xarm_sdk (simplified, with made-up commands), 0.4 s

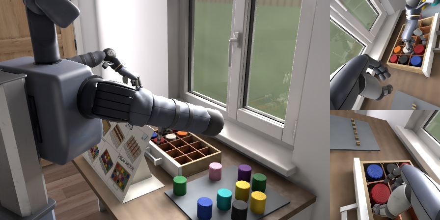R 568 -47 79, -10 24 -97, 91 42 1, 40, tips 16 9 124, 15 81 125, 7 45 63, -11 43 56, -22 42 51. L 654 158 243, 2 -9 -100, -31 95 -9, 16, tips 15 -31 125, 24 -62 125, 7 -63 125, -10 -40 66, -21 -39 60. Camera -529 -745 753, 79 48 -38, 51 -86 -2
right.set_servo_cartesian([568.5, -47.1, 78.5, 179.1, -15.0, 115.3])
right.set_gripper_position(350)
right.move_thumb(15.5, 8.7, 124.1)
right.move_index(14.9, 81.2, 125.4)
right.move_middle(6.6, 45.3, 62.8)
right.move_ring(-10.5, 42.7, 55.9)
right.move_little(-21.9, 42.1, 50.7)
left.set_servo_cartesian([653.8, 158.5, 243.0, -174.9, -0.2, -161.9])
left.set_gripper_position(140)
left.move_thumb(15.2, -31.4, 124.8)
left.move_index(23.7, -61.9, 125.0)
left.move_middle(6.6, -62.6, 124.8)
left.move_ring(-9.8, -40.3, 66.2)
left.move_little(-20.9, -38.8, 59.9)

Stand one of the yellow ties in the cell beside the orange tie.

right.set_servo_cartesian([560.3, -73.4, 121.6, 179.1, -15.0, 115.3])
right.set_gripper_position(322)
right.move_thumb(15.0, 11.3, 124.1)
right.move_index(14.9, 81.4, 125.4)
right.move_middle(6.6, 43.0, 70.8)
right.move_ring(-10.5, 40.6, 63.6)
right.move_little(-21.0, 39.5, 57.3)
left.set_servo_cartesian([653.6, 158.3, 243.2, -174.9, -0.2, -161.9])
left.set_gripper_position(139)
left.move_thumb(15.2, -31.5, 124.8)
left.move_index(23.7, -61.8, 125.0)
left.move_middle(6.6, -63.5, 125.4)
left.move_ring(-9.9, -40.3, 66.2)
left.move_little(-20.7, -38.7, 59.9)
